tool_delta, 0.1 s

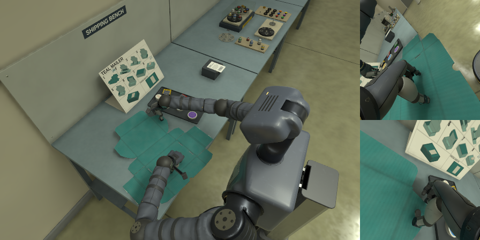R -147 1130 948, 6 99 -8, -58 10 81, 27, tips 16 17 107, 16 77 107, 6 43 74, -10 40 66, -21 39 60. L -27 1134 613, -12 99 9, -57 1 -82, 46, tips 13 -3 126, 15 -83 129, 6 -45 63, -10 -43 56, -22 -42 51. Base. Camera 1152, -1 77 63, 100 1 0

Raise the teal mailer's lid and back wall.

R500499521499500500499t500500500m500500500r500500500l501500500 L501505514499501500485t502488501i500502500m500500500r500500500l501501501 B500500500
